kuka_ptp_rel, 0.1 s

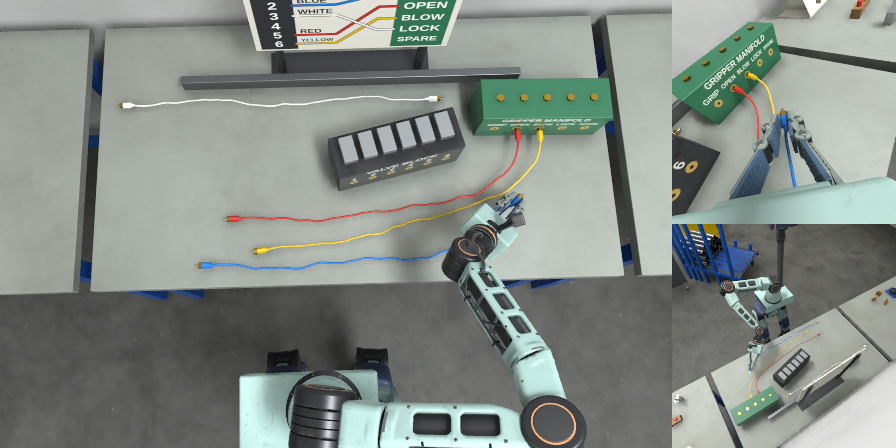R joints 98 71 64 124 -151 55 -75, 451 -439 90, 53 -59 -61, -74 -67 0, 13. Torso joints 425. Base. Camera 153 -28 1352, 20 -1 -98, -3 -100 0

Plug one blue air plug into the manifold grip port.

PTP_REL {A1 0.11, A2 -0.53, A3 -0.14, A4 -1.26, A5 -0.42, A6 -4.70, A7 -2.33}
GRIP(0.0)
SET_torso({t1 -1.1})
